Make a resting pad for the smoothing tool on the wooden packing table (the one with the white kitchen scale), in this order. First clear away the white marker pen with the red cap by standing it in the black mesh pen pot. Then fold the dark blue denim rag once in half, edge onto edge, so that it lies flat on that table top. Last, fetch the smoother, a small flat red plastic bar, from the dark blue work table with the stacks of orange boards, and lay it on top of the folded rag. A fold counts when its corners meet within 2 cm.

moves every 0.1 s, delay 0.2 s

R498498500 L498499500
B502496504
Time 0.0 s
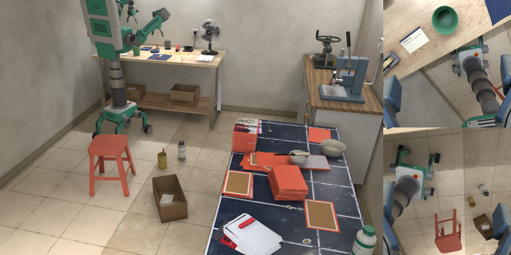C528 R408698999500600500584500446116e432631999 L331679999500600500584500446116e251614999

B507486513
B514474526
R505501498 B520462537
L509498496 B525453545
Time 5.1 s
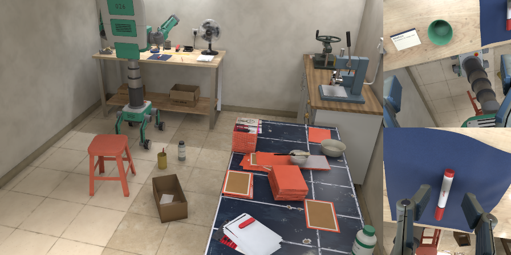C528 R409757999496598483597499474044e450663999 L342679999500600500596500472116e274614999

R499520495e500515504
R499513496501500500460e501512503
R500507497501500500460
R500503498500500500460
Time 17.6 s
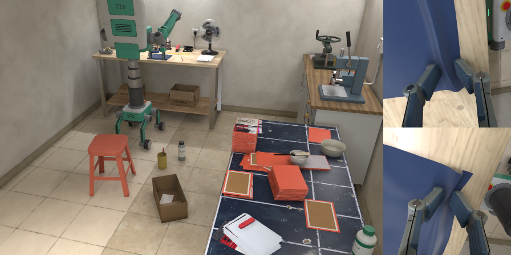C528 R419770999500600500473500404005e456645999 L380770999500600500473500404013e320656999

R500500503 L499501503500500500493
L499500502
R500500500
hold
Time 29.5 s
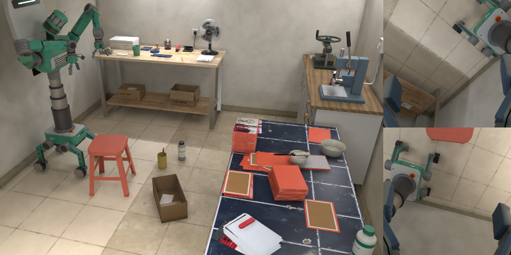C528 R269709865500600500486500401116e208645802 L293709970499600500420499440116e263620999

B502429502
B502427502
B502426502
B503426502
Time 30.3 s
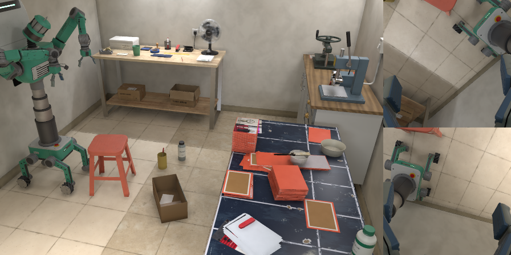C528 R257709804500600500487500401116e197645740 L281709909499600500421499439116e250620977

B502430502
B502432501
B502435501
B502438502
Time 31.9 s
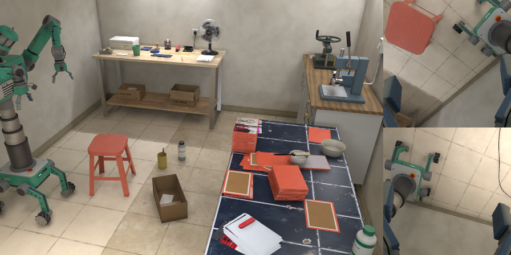C528 R242709716500600500488500401116e184644655 L264709821499600500421499438116e233620893

hold
hold
hold
B503497500
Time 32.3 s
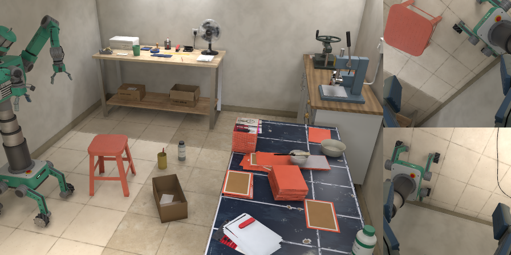C528 R241709713500600500488500401116e183644654 L263709819499600500421499438116e232620891

B510491499
B518484499
B525477498
B532472497
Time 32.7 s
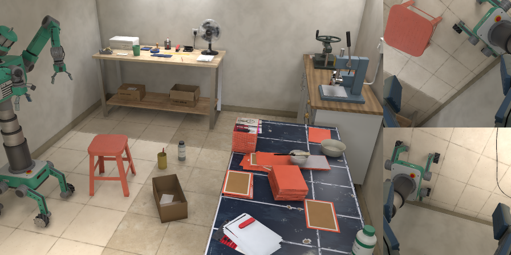C528 R243708712500600499488499401116e186645649 L265709818500600499421499438116e236620886

B538467497
B543463497
B547460497
B550458496
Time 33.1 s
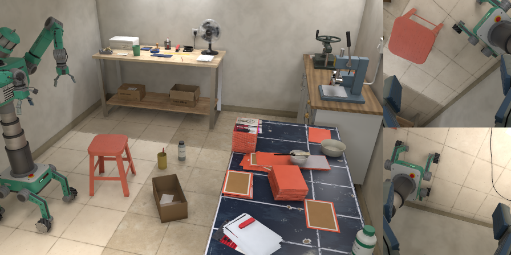C528 R254709694500600500487500401116e196645631 L277709800499600500421499439116e249620868

B551457496
B551456496
B549457496
B546460496
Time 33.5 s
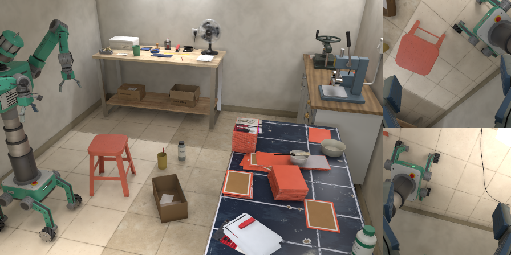C528 R271709670500600500486500401116e213645608 L295709775499600500420499440116e268620844

B543463496
B538467497
B532473497
B525479498
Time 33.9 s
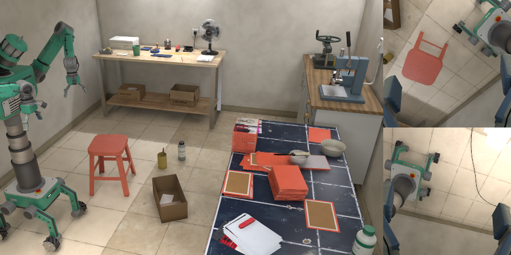C528 R285709647500600500485500401116e226645587 L311709752499600500419499441116e283620823

B518485499
B509492499
B504497499
B504500500
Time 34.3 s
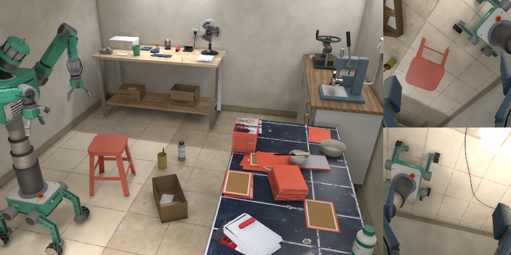C528 R292709636500600500484500401116e232644579 L319709741499600500419499441116e290620815

B509500500
B514499500
B520499500
B526499500
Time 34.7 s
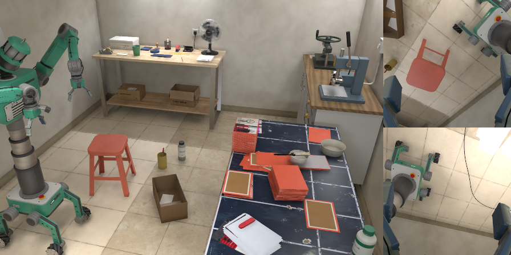C528 R294708637500600499484499401116e235645578 L321709742500600499419499441116e294620814

B531499500
B535499501
B540499500
B544499500
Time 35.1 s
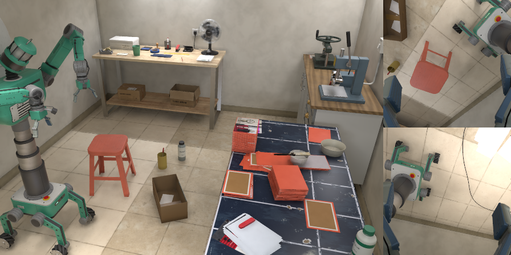C528 R306709633500600500484500401116e247645574 L332709737499600500419499441116e306620809

B548499500
B552498500
B556498500
B560498500
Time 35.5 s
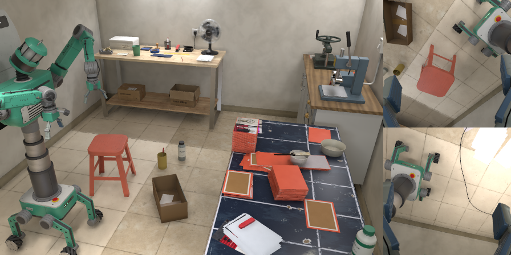C528 R325709628500600500484500401116e267645569 L351709732499600500419499441116e326620804

B563498500
B565498500
B567498501
B569498501
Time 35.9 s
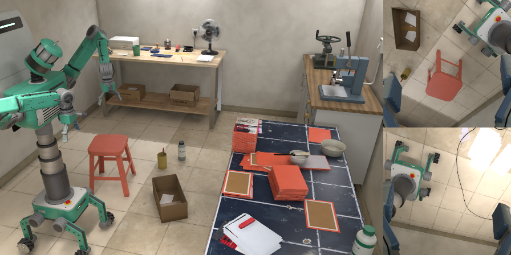C528 R351709620500600500484500401116e293645561 L377709725499600500419499441116e352620796

B571498500
B573498500
B574498500
B574498500
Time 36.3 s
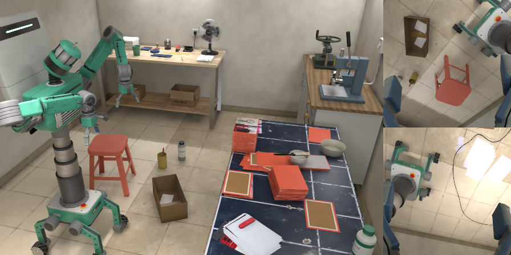C528 R380709612500600500484500401116e324645553 L406709717499600500419499441116e382620788

B574498500
B574498500
B573497500
B572497500
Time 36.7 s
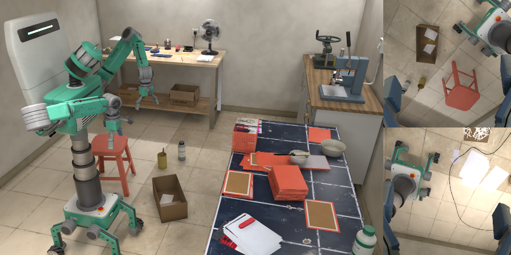C528 R412709603500600500484500401116e355645544 L438709708499600500419499441116e413620780

B571498500
B569498500
B567498500
B565498500
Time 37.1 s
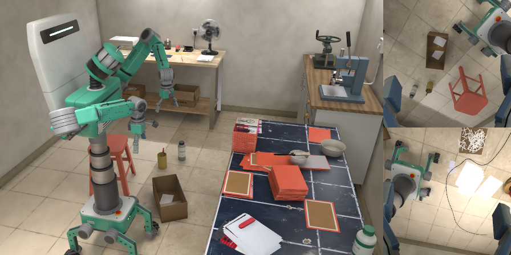C528 R442709595500600500484500401116e385645536 L468709699499600500419499441116e443620771

B562499500
B559498501
B555498501
B552498500
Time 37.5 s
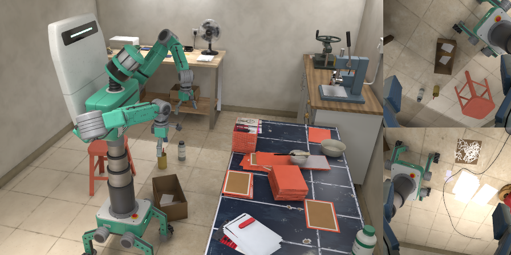C528 R469709587500600500484500401116e411645528 L495709692499600500419499441116e470620764

B548499500
B544499500
B539499500
B534499500
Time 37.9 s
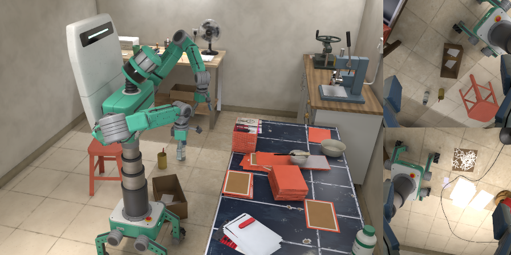C528 R491709581500600500485500401116e432645523 L516709686499600500419499441116e490620758

B529499500
B525499500
B520499500
B514500500
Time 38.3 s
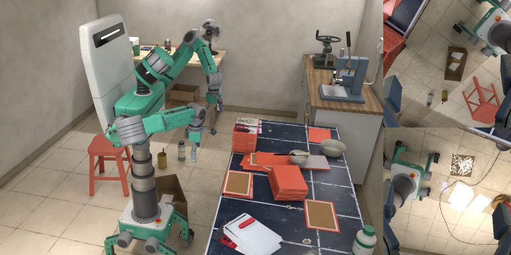C528 R504709577500600500484500401116e445645519 L530709682499600500419499441116e503620754

B508500500
B504500500
hold
hold
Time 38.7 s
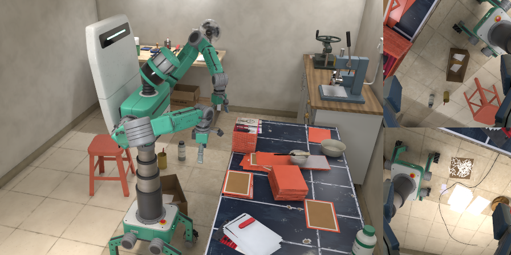C528 R510709576500600500484500401116e449645518 L536709681499600500419499441116e507620753

hold
R508504496500496500495
R517511491500492500485
R526517485500488500500
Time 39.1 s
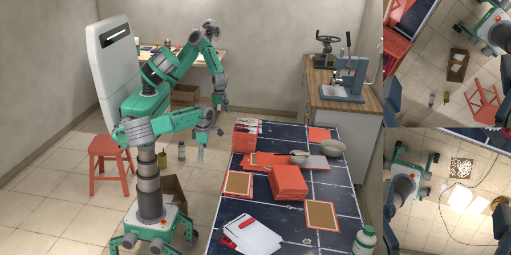C528 R510709576500600500485500401116e450645518 L536709681499600500419499441116e507620753

R533521481500486500474
R537523479500484499500e522518501
R537524478500483499474e523520502
R538525478499483499500e523519504
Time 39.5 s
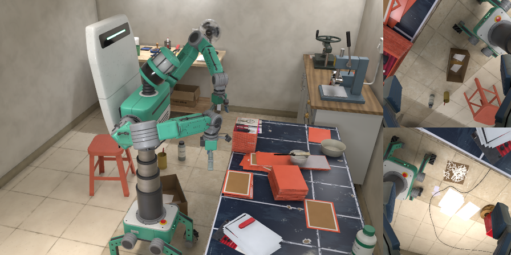C528 R523718568499600500504500400095e457651518 L536709681499600500419499441116e507620753

R538524478499483499489e524518507
R538524479500483499500e525519508
R537525479500483499491e525520509
R536527480499483499500e526521511
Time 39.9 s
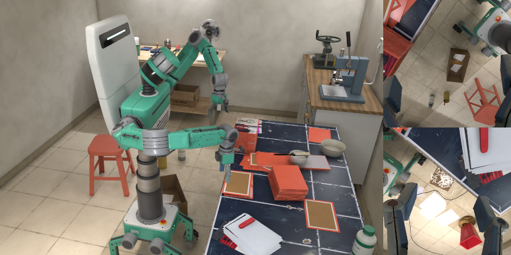C528 R539729558499600500529500404069e467659520 L536709681499600500419499441116e507620753

R534530481499484499493e526524512
R531534483500486499500e524526512
R526538485500489499500e522528512
R518540490499492499500e519528511
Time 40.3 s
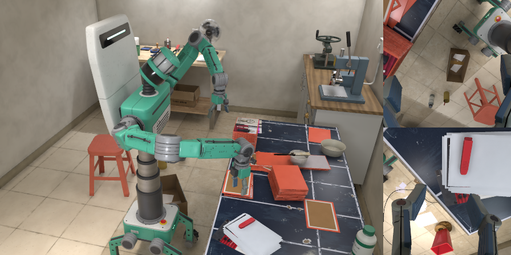C528 R555743549499600500552501414053e478669525 L536709681499600500419499441116e507620753

R512540494499494498500
R506532498
R501521500500499499497
R499509501
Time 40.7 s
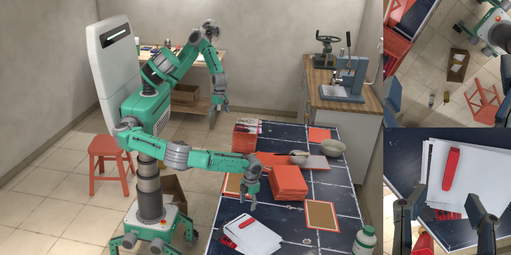C528 R562761545499600500561500421053e484679528 L536709681499600500419499441116e507620753

hold
hold
hold
hold
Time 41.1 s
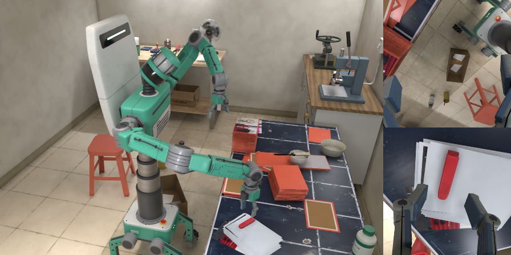C528 R563765545500600500562500421051e484681528 L536709681499600500419499441116e507620753

hold
R499506501
R499516501500501500500
R499524501
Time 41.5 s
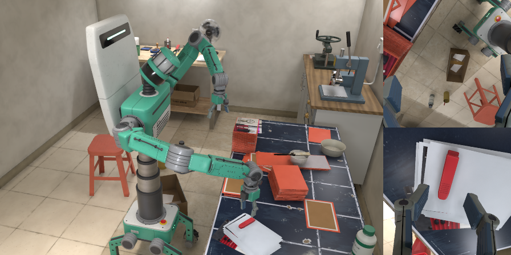C528 R563766545500600500561500421050e484681529 L536709681499600500419499441116e507620753

R500527500500501500500
R499523500e506518505
R499517501e504516504
R499512501e503511504
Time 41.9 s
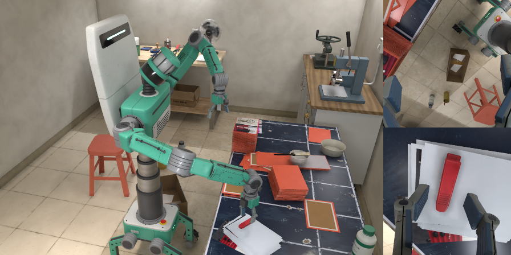C528 R563777545499600500560500420050e486687530 L536709681499600500419499441116e507620753

R498510501500500500460e503510504
R499505501500500499460
R499502501500500499460
hold
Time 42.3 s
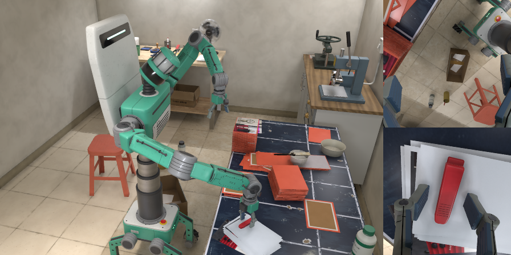C528 R563782545500600500560500420050e487691531 L536709681499600500419499441116e507620753

R499498500499500500466
hold
hold
R499498501
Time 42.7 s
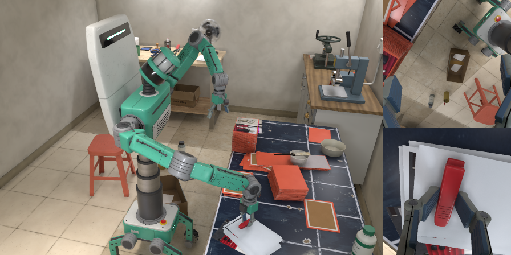C528 R563783544500600500560499420023e487691531 L536709681499600500419499441116e507620753

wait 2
R499487501
R499475501
R498462502
R495454503e493479494
R490450506e490477492
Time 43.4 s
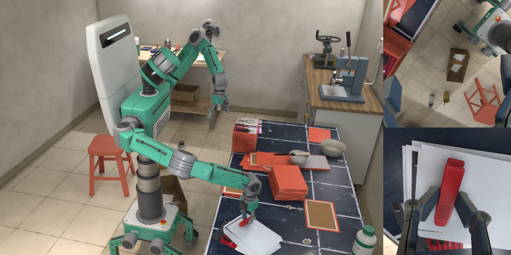C528 R563776544500600499560499420023e485685529 L536709681499600500419499441116e507620753

R484451509500499501500e487476491
R478454513501498501500
R472459517501498501500
R467464519500497501500
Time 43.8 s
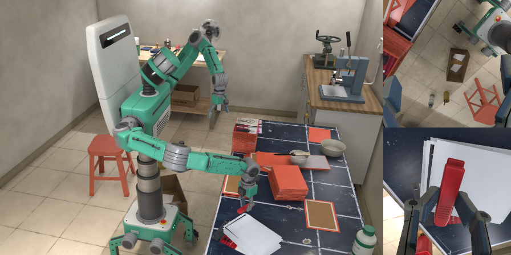C528 R558755547501600499561499421023e478673524 L536709681499600500419499441116e507620753

R464468521500497501500
R463470522500497501500e479484490
R462471522500497501500e480488490
R462471523500497501500e481488492
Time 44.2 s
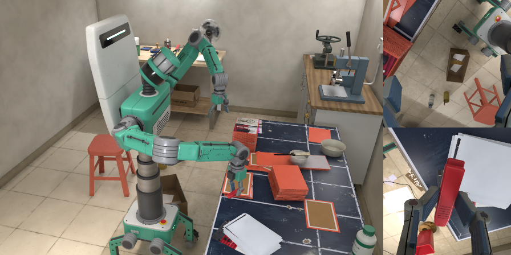C528 R544741556501600500564499423023e468663519 L536709681499600500419499441116e507620753

R462471523500497501500
R461472523501497501500
R462471523501497501500
R464473521500497501500e485489497
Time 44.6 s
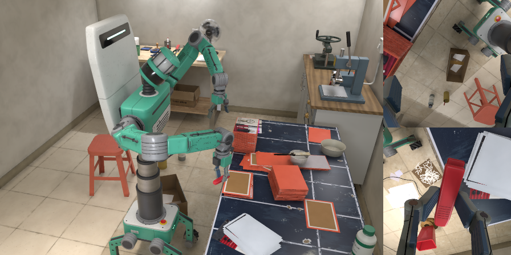C528 R528729565501600499568499427023e458657516 L536709681499600500419499441116e507620753

R467475520500497501500e488492498
R475480516
R483486511500498501500
R491493506
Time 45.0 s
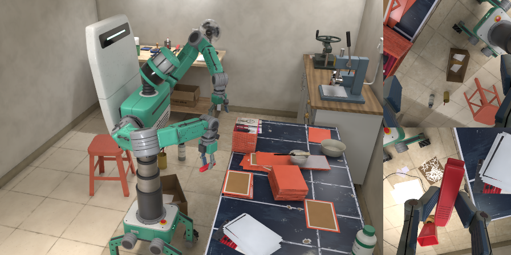C528 R513718573501600500571499430023e452653515 L536709681499600500419499441116e507620753

R497497503
hold
hold
hold
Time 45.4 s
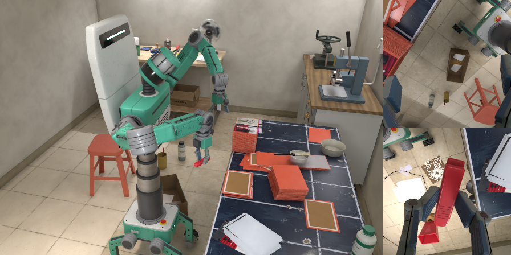C528 R510716575500600500572500430023e451652515 L536709681499600500419499441116e507620753

B498500500
B493500500
B487500500
B482500500
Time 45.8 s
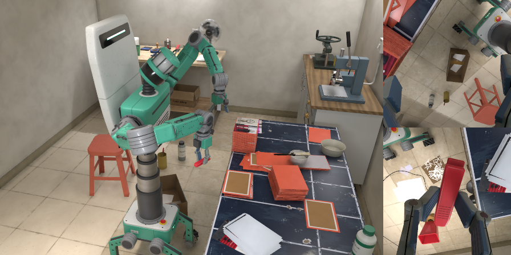C528 R509716575499600500572500430023e450652515 L535709681499600500419499441116e506620754

R497498502500500499500 B477500500
B472500500
B467500500
B463500500
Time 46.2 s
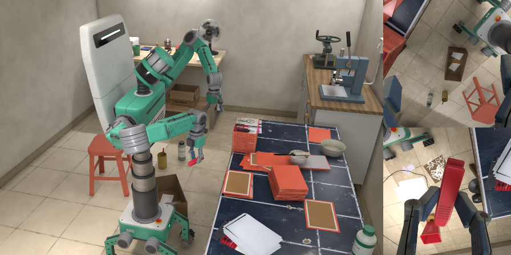C528 R499716578500600500572500430023e441652517 L525709683499600500419499441116e496620756

B458500500
B454500500
B450500500
B446500500
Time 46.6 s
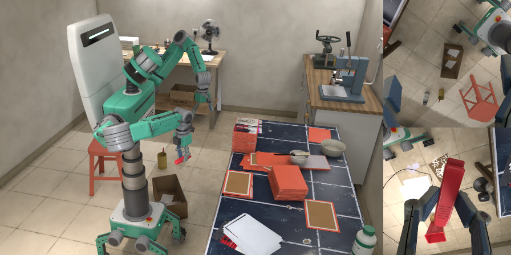C528 R482716582500600500572500430023e423652522 L508709688499600500419499441116e479620760

R499498501 B443500500
B440500501
B437500501
B433500500
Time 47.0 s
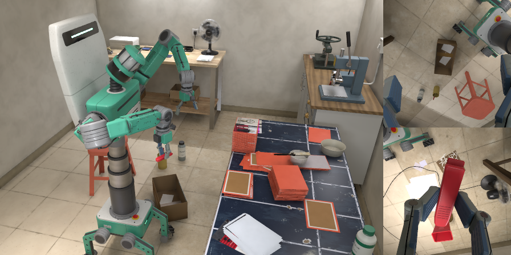C528 R458716588500600500572500431023e399652528 L484709694499600500419499441116e455620766

B431501500
B430501500
B428500500
B427500500
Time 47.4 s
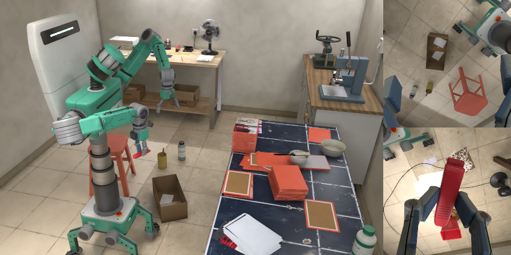C528 R429716595500600500572500431023e371652535 L455709701499600500419499441116e426620774

B426500500
B426500500
B426500500
B426500500
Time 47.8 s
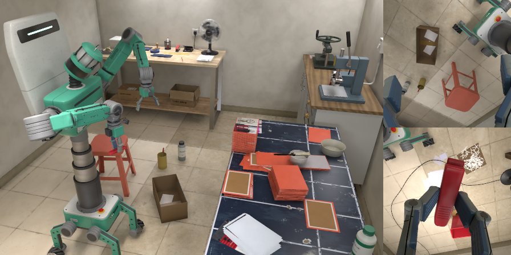C528 R398716603500600500572500431023e339652543 L423709709499600500419499441116e395620781

B426500500
B427500500
B429500500
B431500500
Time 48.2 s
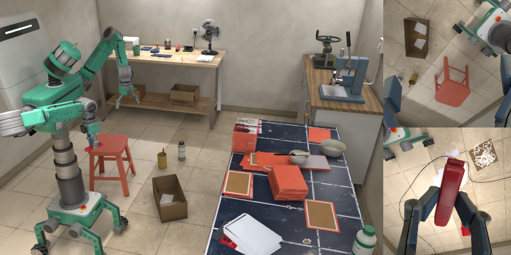C528 R366716611500600500572500431023e308652550 L392709716499600500419499441116e363620789

B433500500
B435500501
B438500501
B441500500
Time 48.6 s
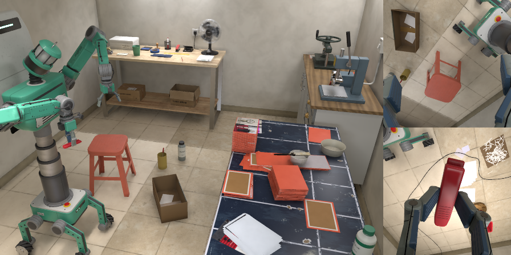C528 R338716618500600500572500431023e279652557 L363709724499600500419499441116e335620796

B444501500
B447501500
B452500500
B456500500
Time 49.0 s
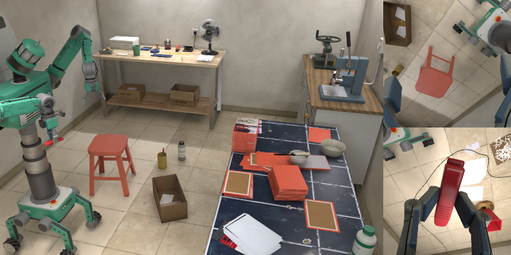C528 R314716624500600500572500431023e255652564 L339709730499600500419499441116e311620802

B460500500
B464500500
B470500500
B475500500
